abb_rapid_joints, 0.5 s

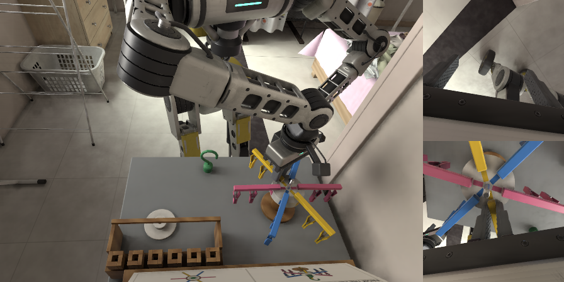R joints 98 18 -113 97 -84 69 69, 420 -40 911, 0 0 -100, 13 -99 0, 11. L joints 48 54 -117 108 -147 48 -82, 218 250 642, 0 0 -100, 26 -97 0, 110. Torso joints 434. Base. Camera 642 -372 1405, -57 34 -74, 43 90 7
T_ROB_R: MoveAbsJ [98.4,17.9,-113.3,96.8,-84.1,68.7,68.8], vmax, fine, tool0;
T_ROB_R: g_MoveTo 10.9;
T_ROB_L: MoveAbsJ [47.8,54.0,-117.1,107.6,-146.7,48.4,-81.5], vmax, fine, tool0;
T_ROB_L: g_MoveTo 110.0;
Set_torso [434.3];
Set_base [0.0,0.0,0.0];

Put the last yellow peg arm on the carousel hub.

T_ROB_R: MoveAbsJ [98.4,18.3,-113.1,96.9,-83.8,68.6,68.3], vmax, fine, tool0;
T_ROB_R: g_MoveTo 21.9;
T_ROB_L: MoveAbsJ [47.8,54.0,-117.1,107.6,-146.6,48.4,-81.5], vmax, fine, tool0;
Set_base [0.0,-0.1,0.0];
